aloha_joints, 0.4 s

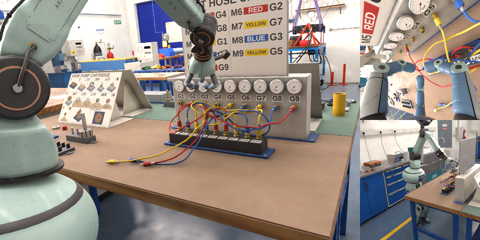R joints 20 26 100 67 40 85, 599 -69 1026, 55 40 -73, -69 -27 -67, 22, tips 0 -19 133, 16 9 133, -16 10 132. Torso joints 280. Base. Camera -315 -592 1179, 80 55 -25, 55 -83 -9
[0.345, 0.448, 1.752, 1.169, 0.696, 1.477, 0.15, 0.000, -0.019, 0.133, 0.016, 0.009, 0.133, -0.016, 0.010, 0.132, 0.280, 0.000, 0.000, 0.000]

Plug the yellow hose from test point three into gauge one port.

[0.332, 0.384, 1.818, 1.031, 0.823, 1.330, 0.15, 0.000, -0.019, 0.133, 0.017, 0.010, 0.133, -0.016, 0.010, 0.132, 0.280, 0.000, 0.000, 0.000]
